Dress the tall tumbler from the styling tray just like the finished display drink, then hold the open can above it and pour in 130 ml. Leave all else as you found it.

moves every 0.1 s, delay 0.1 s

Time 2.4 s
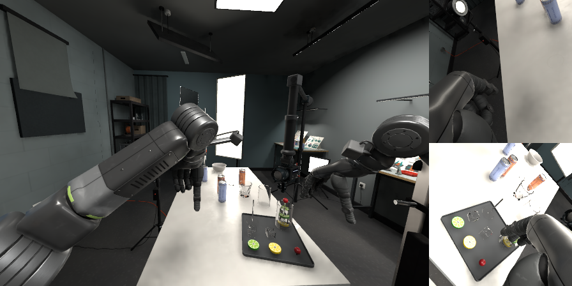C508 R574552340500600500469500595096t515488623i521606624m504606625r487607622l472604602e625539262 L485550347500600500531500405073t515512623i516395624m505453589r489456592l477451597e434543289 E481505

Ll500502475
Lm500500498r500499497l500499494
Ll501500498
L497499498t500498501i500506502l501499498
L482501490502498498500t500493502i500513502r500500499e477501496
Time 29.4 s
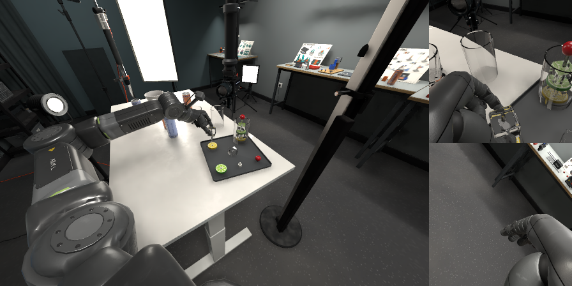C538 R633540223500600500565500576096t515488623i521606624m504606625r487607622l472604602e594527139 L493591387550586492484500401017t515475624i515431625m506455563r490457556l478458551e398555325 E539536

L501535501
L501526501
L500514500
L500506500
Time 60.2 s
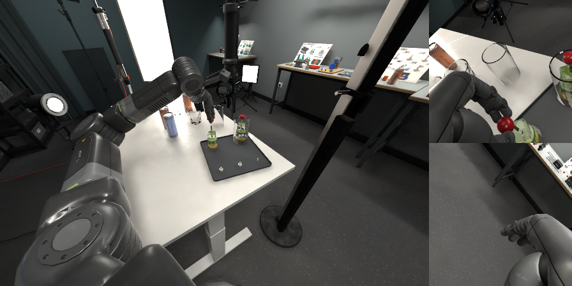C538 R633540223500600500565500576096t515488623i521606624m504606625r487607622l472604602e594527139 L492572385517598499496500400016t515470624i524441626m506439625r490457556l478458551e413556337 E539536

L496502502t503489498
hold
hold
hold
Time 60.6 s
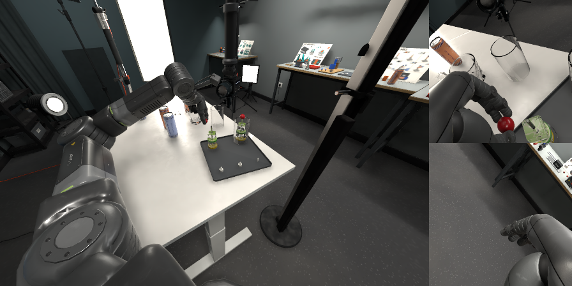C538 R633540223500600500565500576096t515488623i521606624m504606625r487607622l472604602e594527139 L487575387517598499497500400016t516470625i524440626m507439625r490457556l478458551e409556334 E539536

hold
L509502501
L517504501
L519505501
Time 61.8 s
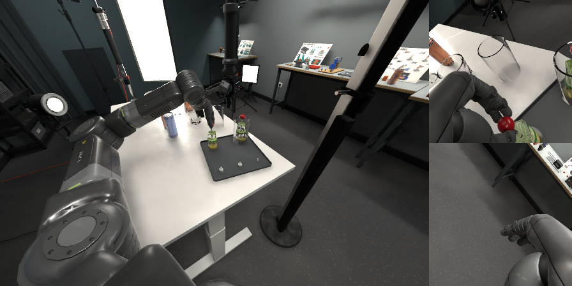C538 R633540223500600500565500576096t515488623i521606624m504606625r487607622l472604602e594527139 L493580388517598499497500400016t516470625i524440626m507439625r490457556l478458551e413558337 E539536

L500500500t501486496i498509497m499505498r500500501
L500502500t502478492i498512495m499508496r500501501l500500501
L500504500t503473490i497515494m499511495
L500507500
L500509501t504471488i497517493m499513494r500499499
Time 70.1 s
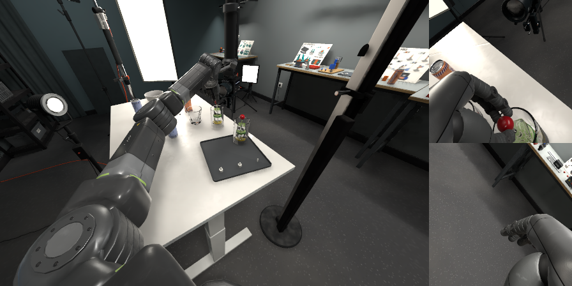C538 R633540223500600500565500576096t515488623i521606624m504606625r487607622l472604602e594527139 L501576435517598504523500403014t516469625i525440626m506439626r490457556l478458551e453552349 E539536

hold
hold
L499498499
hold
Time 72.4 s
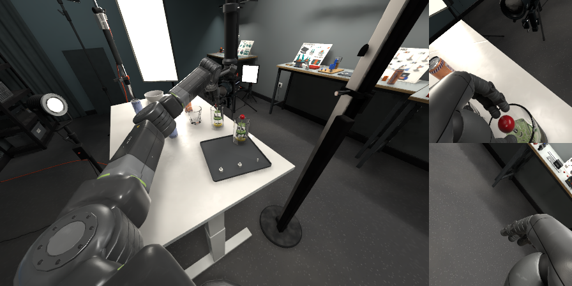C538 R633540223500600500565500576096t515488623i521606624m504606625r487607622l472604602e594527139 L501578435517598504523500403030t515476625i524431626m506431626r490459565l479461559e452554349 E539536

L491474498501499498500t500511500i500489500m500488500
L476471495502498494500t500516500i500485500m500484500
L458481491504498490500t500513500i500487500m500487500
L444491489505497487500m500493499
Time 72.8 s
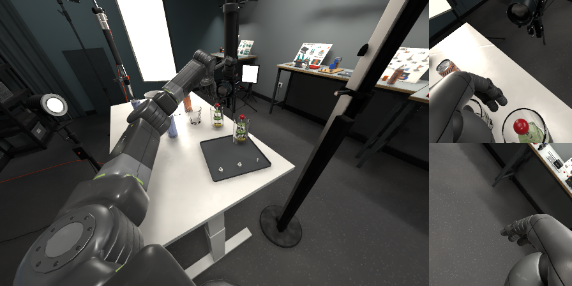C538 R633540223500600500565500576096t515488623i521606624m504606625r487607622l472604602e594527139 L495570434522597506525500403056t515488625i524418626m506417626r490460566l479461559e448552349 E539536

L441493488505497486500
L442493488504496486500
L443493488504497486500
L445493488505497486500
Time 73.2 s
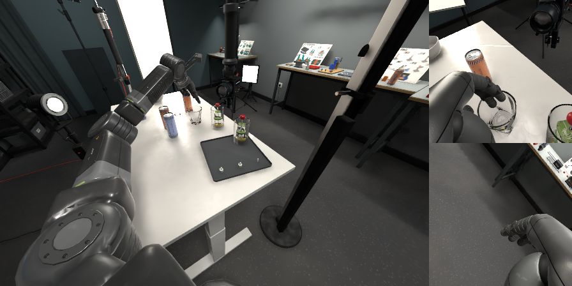C538 R633540223500600500565500576096t515488623i521606624m504606625r487607622l472604602e595527139 L473567430540591514530502405066t515493625i524413626m506413625r490460566l479461559e423557342 E539536

L444493488505497486500
L445493488505497487500
L443493488505497487500
L446495489504497487500
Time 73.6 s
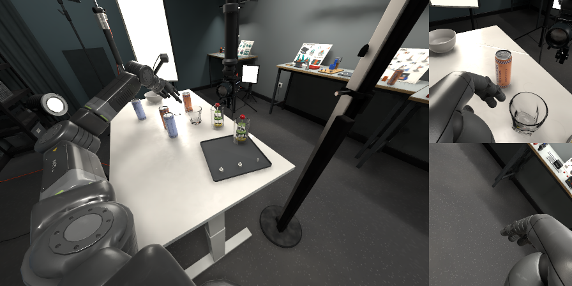C538 R633540223500600500565500576096t515488623i521606624m504606625r487607622l472604602e595527139 L451564426556580523535502406066t515493625i524413626m506413625r490460566l479461559e402555328 E539536

L447498491504496487500e471490464
L449505494504497488500e479492471
L453513498504498489500e484497475
L456523503503498492500
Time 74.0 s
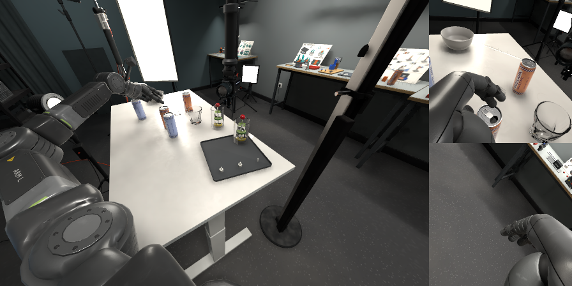C538 R633540223500600500565500576096t515488623i521606624m504606625r487607622l472604602e595527139 L430564424568568529539501408066t515493625i524413626m506413625r490460566l479461559e389550314 E539536

L460529507502498493500
L462537509501498494500
L465539511502499494500
L475528508
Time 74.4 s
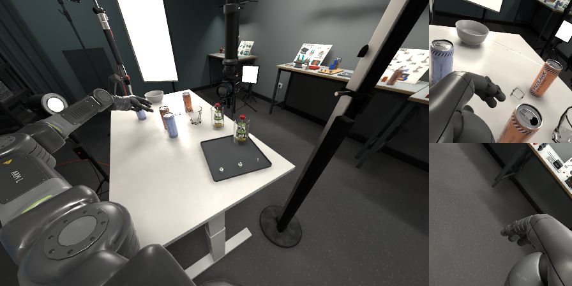C538 R633540223500600500565500576096t515488623i521606624m504606625r487607622l472604602e595528139 L413577427573559533541500409066t515493625i524413626m506413625r490460566l479461559e387552310 E539536

L489512504501499499500
hold
hold
hold
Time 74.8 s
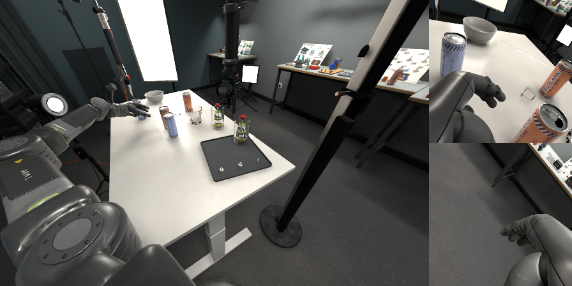C538 R633540223500600500565500576096t515488623i521606624m504606625r487607622l472604602e595528139 L408583429574557534542500409066t515493625i524413626m506413625r490460566l479461559e388554312 E539536

hold
hold
L503499501
L505499501
hold
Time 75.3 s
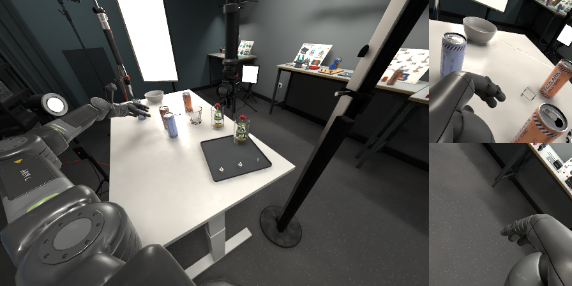C538 R633540223500600500565500576096t515488623i521606624m504606625r487607622l472604602e595528139 L408583429574557534542500409066t515493625i524413626m506413625r490460566l479461559e388554312 E539536

L503499501
hold
hold
L516510507500501500500
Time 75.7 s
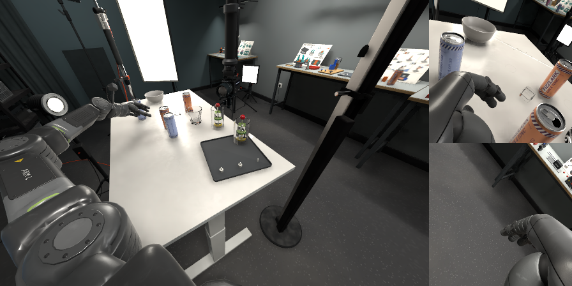C538 R633540223500600500565500576096t515488623i521606624m504606625r487607622l472604602e595528139 L409583429574557534542500409066t515493625i524413626m506413625r490460566l479461559e388554312 E539536

L530521514
L536525518
L532523516
L526518512
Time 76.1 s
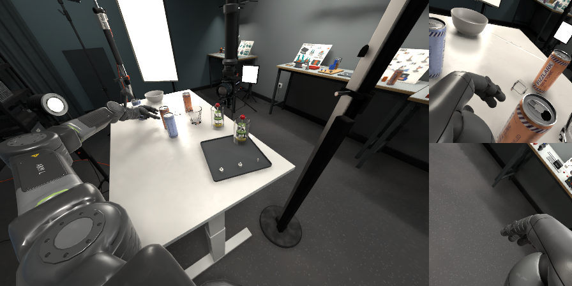C538 R633540223500600500565500576096t515488623i521606624m504606625r487607622l472604602e595527139 L419590434575557533541500409066t515493625i524412626m506413625r490460566l479461559e391555317 E539536

L520514508
L514509506
L510506505
L505502503
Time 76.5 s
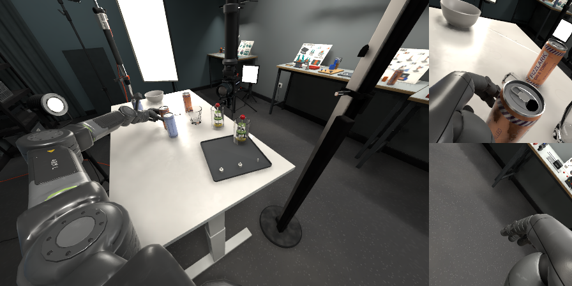C538 R633540223500600500565500576096t515488623i521606624m504606625r487607622l472604602e595527139 L427596437575557534541500409066t515493625i524412626m506413625r490460566l479461559e395556322 E539536

hold
hold
Lt500499499i500501499m500503500
Lt500496499i500503499m500505500
Lt500496500i500504500m500505500
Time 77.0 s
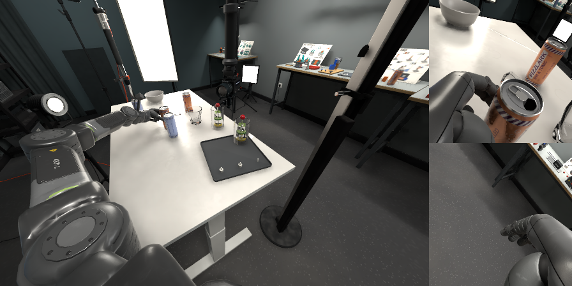C538 R633540223500600500565500576096t515488623i521606624m504606625r487607622l472604602e595528139 L428597438575557534541500409064t515493624i524413625m506414625r490460566l479461559e396556323 E539536

Lt500494500i500506500m500505500
Li500506500m500505500
Lt499496500i500505500m500505500
Lt499496500i500505500m500505500
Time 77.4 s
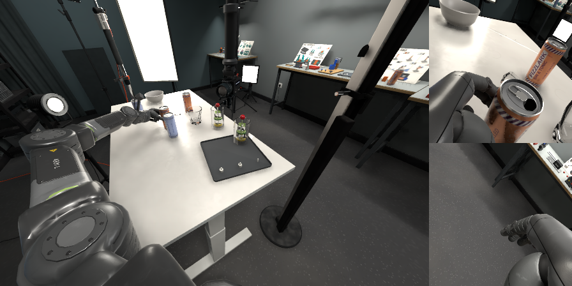C538 R633540223500600500565500576096t515488623i521606624m504606625r487607622l472604602e595527139 L428597438575557534541500409051t516487624i524420625m506421625r490460566l479461559e396556322 E539536

Lt500496500i500505500m500505500
Lt500501500i500504500m500499500
Li500504500
Lt500494500i500501500m500503499
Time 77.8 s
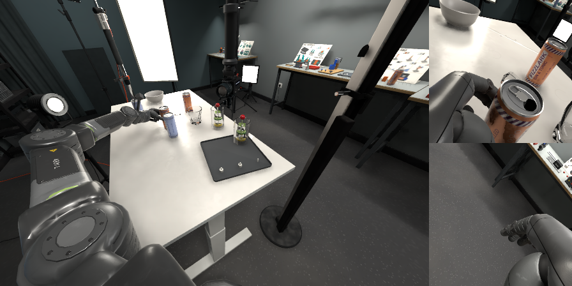C538 R633540223500600500565500576096t515488623i521606624m504606625r487607622l472604602e595527139 L427597438575557534541500409048t515487624i524425625m506422626r490460566l479461559e396556322 E539536

Lt501483498i499506499m500509498r500500498l500499498
Lt502474495i499511498m500513497r500500497l501500497
Lt502474494i499513497m500513496l501500497
Lt502474494i499514497m500515496r500500497l501499497
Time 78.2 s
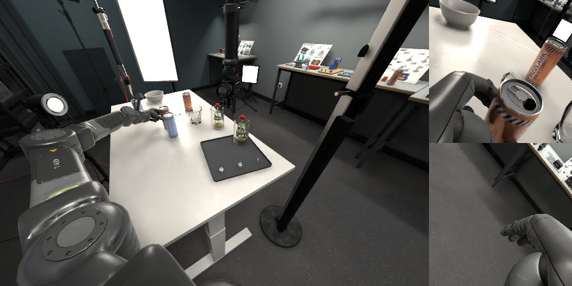C538 R633540223500600500565500576096t515488623i521606624m504606625r487607622l472604602e595527139 L428597438575557534541500409043t515483624i524426625m506424625r491460563l479461557e396556323 E539536

Lr500500497l501500498
L501499500t501475494l500500498
Lr499500497l500500498
hold
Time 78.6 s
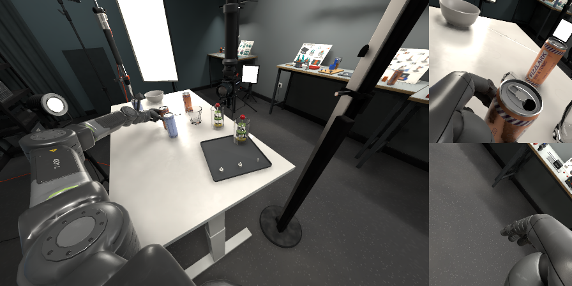C538 R633540223500600500565500576096t515488623i521606624m504606625r487607622l472604602e595527139 L428597438575557534541500409042t515483624i524427625m506425625r491460560l479461554e396556322 E539536

Lr500499497l500499498
hold
hold
Lr499499499l500499499
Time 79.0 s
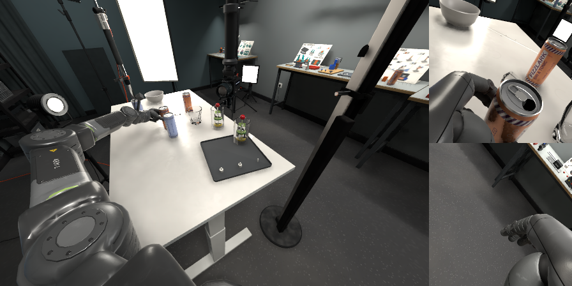C538 R633540223500600500565500576096t515488623i521606624m504606625r487607622l472604602e595527139 L427597438575557534541500409042t515483624i524427625m506425625r490459557l479460552e396556322 E539536

L500499499
hold
Lt502474494r500499499
hold
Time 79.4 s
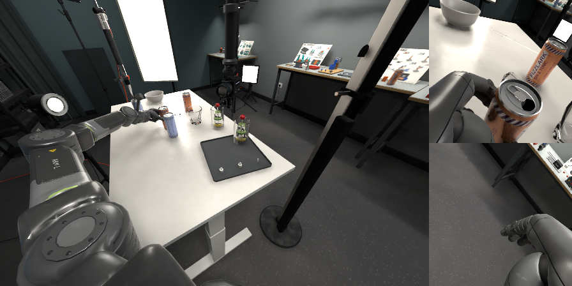C538 R633540223500600500565500576096t515488623i521606624m504606625r487607622l472604602e595528139 L427597437575557534541500409042t515483624i524427625m506424625r490458557l478459551e396556322 E539536

hold
L502494500
L502487500
L505470502501501501500
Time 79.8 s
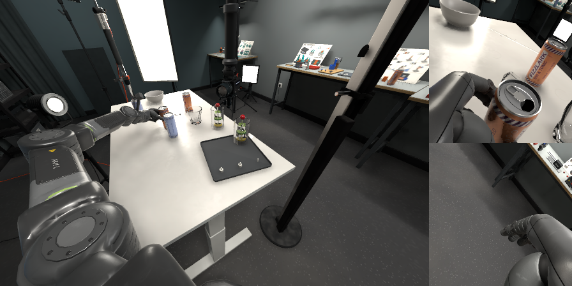C538 R633540223500600500565500576096t515488623i521606624m504606625r487607622l472604602e595527139 L427596437575557534541500409042t515483624i524427625m506424625r490458556l478459551e396556322 E539536

L511456503502503502500
L520449505503505504500
L529452506504507506500
L534455508505508507500
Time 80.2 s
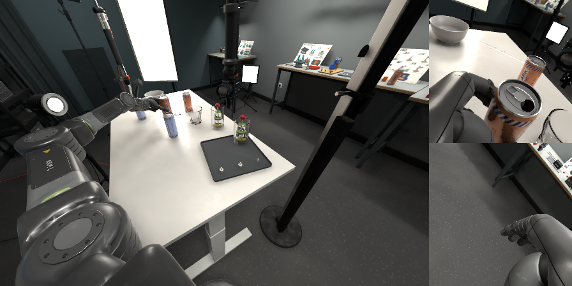C538 R633540223500600500565500576096t515488623i521606624m504606625r487607622l472604602e595528139 L433579439574559532537504407042t515483624i524427625m506424625r490458556l478459551e396555322 E539536

L535459509505509507500
L539463510505509507500
L542471510505509507500
L546479511505508507500
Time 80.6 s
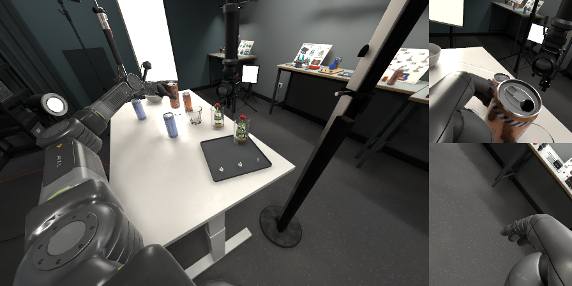C538 R633540223500600500565500576096t515488623i521606624m504606625r487607622l472604602e595527139 L447564442571565527524514404042t515483624i524427625m506424625r490458556l478459551e403554329 E539536

L548486511505508507500
L553492512505508507500e530493521
L553496513505508507500e533492520
L553497513505508507500
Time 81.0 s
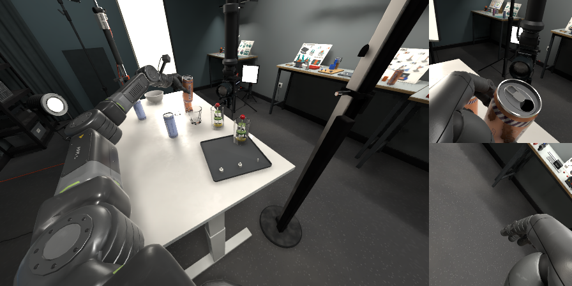C538 R633540223500600500565500576096t515488623i521606624m504606625r487607622l472604602e595527139 L467560446568570523511522403042t515483624i524427625m506424625r490458556l478459551e414552337 E539536

L553499512505509507500
L549504511505509507500
L541511509505508507500
L529524507505508508500
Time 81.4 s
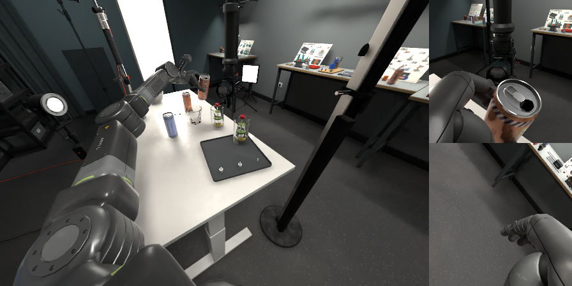C538 R633540223500600500565500576096t515488623i521606624m504606625r487607622l472604602e594527139 L487561451563575520496529404042t515483624i524427625m506424625r490458556l478459551e430550345 E539536

L518534504506508507500
L508544502505508507500
L502545500505507506500t504474494
L499531499503505504500
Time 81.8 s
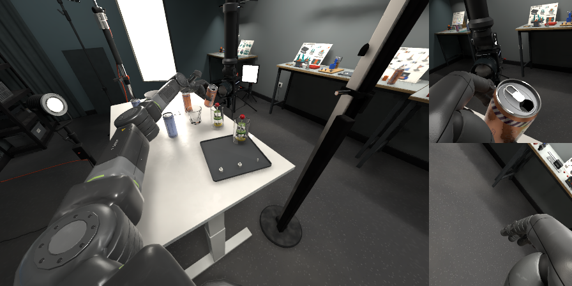C538 R633540223500600500565500576096t515488623i521606624m504606625r487607622l472604602e594527139 L493576452558580519482534408042t515483624i524427625m506424625r490458556l478459551e439556347 E539536

L499511499
L500498499
hold
hold
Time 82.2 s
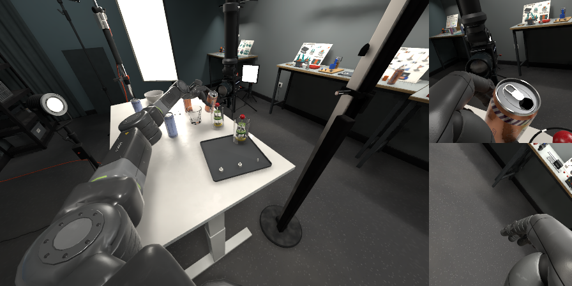C538 R633540223500600500565500576096t515488623i521606624m504606625r487607622l472604602e594527139 L493582452557580518479536409042t517483624i524427625m506425625r490458556l478459551e440560347 E539536

hold
hold
L499498499t501474494
hold
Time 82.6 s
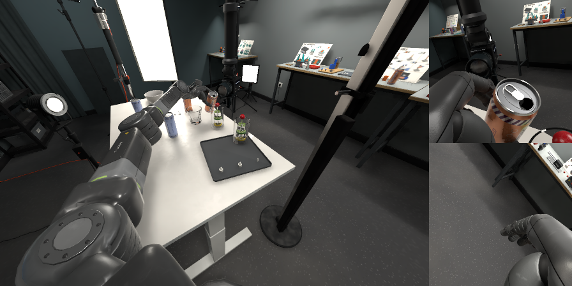C538 R633540223500600500565500576096t515488623i521606624m504606625r487607622l472604602e594527139 L493582452556580518479536409042t517483624i524427625m506425625r490458556l478459551e440560347 E539536

hold
L499498499
hold
hold
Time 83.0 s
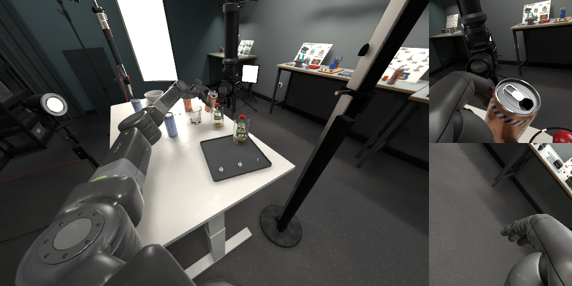C538 R633540223500600500565500576096t515488623i521606624m504606625r487607622l472604602e594527139 L493582452556580518479536409042t516483624i524427625m506425625r490458556l478459551e440560347 E539536

L500498499504498507500
L500498499507496514500e487491496
L500498499511496515500
L499499500512498512500
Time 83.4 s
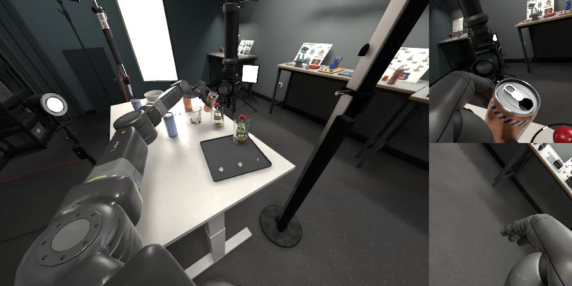C538 R633540223500600500565500576096t515488623i521606624m504606625r487607622l472604602e594527139 L493582452546585526477539411042t516483624i524427625m506425625r490458556l478459551e437558347 E539536

L499499500513500511500
L499498501512500511500t500474494
L500497500511501509500
L500496500510501508500
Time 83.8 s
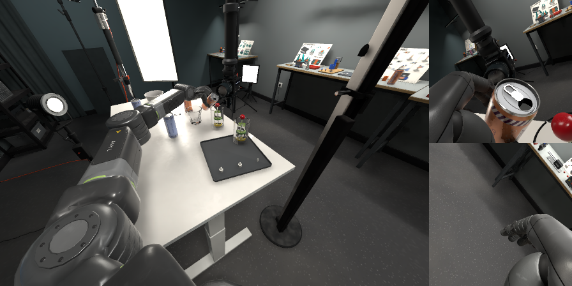C538 R633540223500600500565500576096t515488623i521606624m504606625r487607622l472604602e594527139 L492583454532585541471550418042t516483624i524427625m506425625r490458556l478459551e433557345 E539536

L499496499509500507500
L500496499508500507500e496496499
L500496499507500506500e496496498
L500496499506500505500
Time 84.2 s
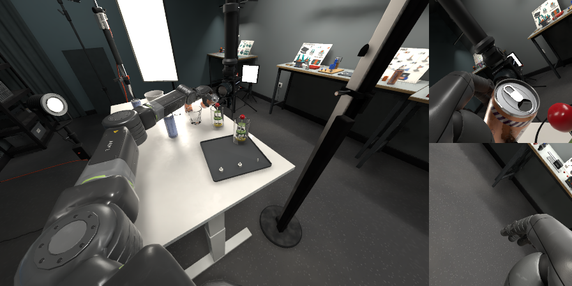C538 R633540223500600500565500576096t515488623i521606624m504606625r487607622l472604602e594527139 L491582454524582551465557425042t515483624i524427625m506425625r490458556l478459551e430557345 E539536

L500497499506500504500
L500497499505500504500
L501497498504500503500
L501496499504500503500
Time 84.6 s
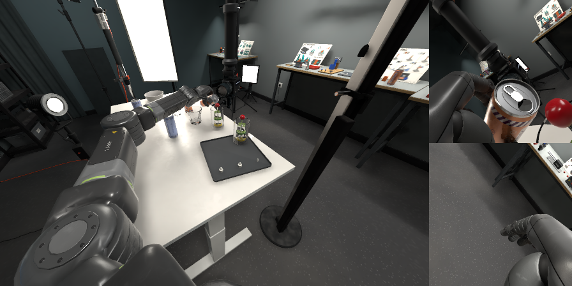C538 R633540223500600500565500576096t515488623i521606624m504606625r487607622l472604602e594528139 L491581454520580557462560430042t515483624i524427625m506425625r490458556l478459551e429557344 E539536

L500496499504500503500
L500497499504500503500
L500498498504500503500
L500497499504500503500
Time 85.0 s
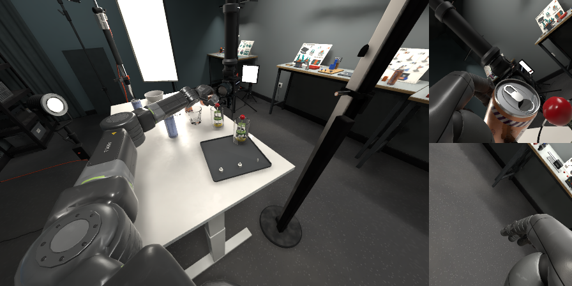C538 R633540223500600500565500576096t515488623i521606624m504606625r487607622l472604602e594528139 L491580454517577562460562433042t515483624i524427625m506425625r490458556l478459551e429558344 E539536

L500497499503500503500
L500497499503500503500
L501497498503500502500
L500497499503500502500
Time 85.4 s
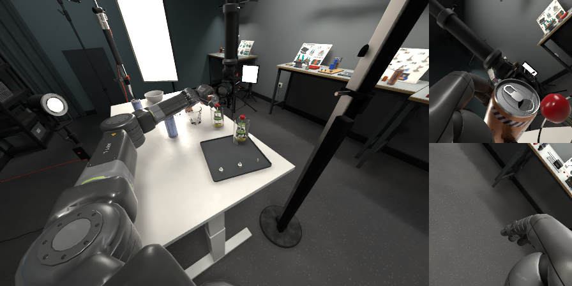C538 R633540223500600500565500576096t515488623i521606624m504606625r487607622l472604602e594528139 L491579454514575565457564436042t515483624i524427625m506425625r490458556l478459551e428559344 E539536

L500498499503500502500
L500497499503500502500
L501498498503500503500
L501497499503500503500
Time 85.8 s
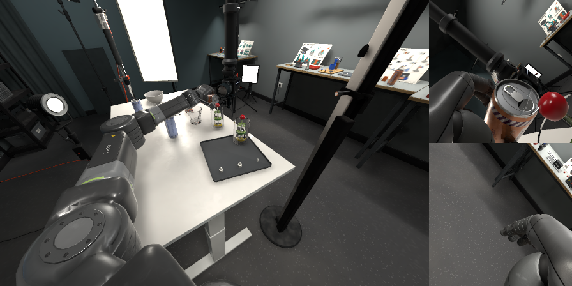C538 R633540223500600500565500576096t515488623i521606624m504606625r487607622l472604602e594528139 L491579454512572568455565438042t515483624i524427625m506425625r490458556l478459551e428560344 E539536

L501497499503500502500
L500497499502500502500
hold
hold
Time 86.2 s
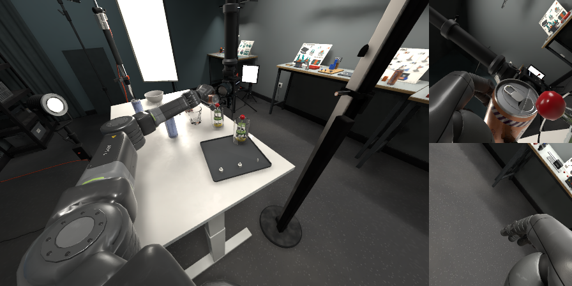C538 R633540223500600500565500576096t515488623i521606624m504606625r487607622l472604602e594528139 L491579454509570570453566441042t515483624i524427625m506425625r490458556l478459551e428561344 E539536

L500499499501500500500
hold
hold
hold
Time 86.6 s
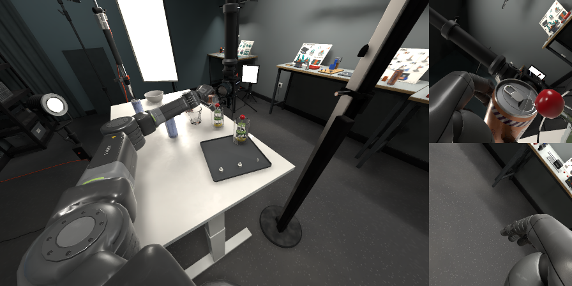C538 R633540223500600500565500576096t515488623i521606624m504606625r487607622l472604602e594528139 L491579454509570571453566441042t515483624i524427625m506425625r490458556l478459551e428561344 E539536

hold
hold
hold
hold
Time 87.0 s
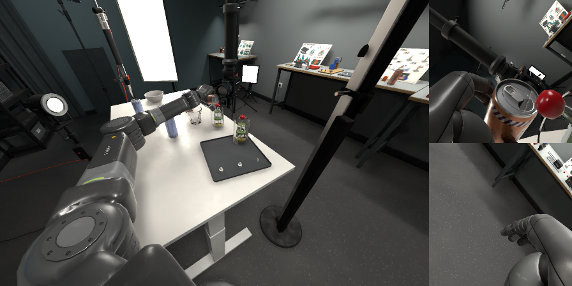C538 R633540223500600500565500576096t515488623i521606624m504606625r487607622l472604602e594528139 L491579454509570571453566441042t515483624i524427625m506425625r490458556l478459551e428561344 E539536

hold
L500498499
hold
hold
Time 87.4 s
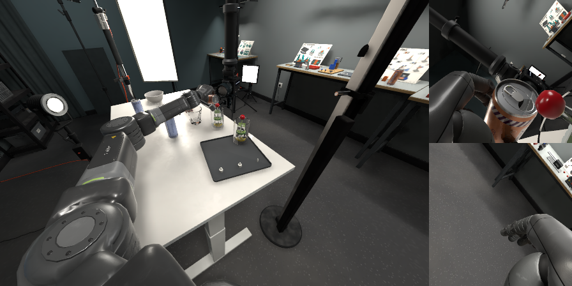C538 R633540223500600500565500576096t515488623i521606624m504606625r487607622l472604602e594528139 L491579454509570571453566441042t515483624i524427625m506425625r490458556l478459551e428561344 E539536

hold
hold
hold
hold
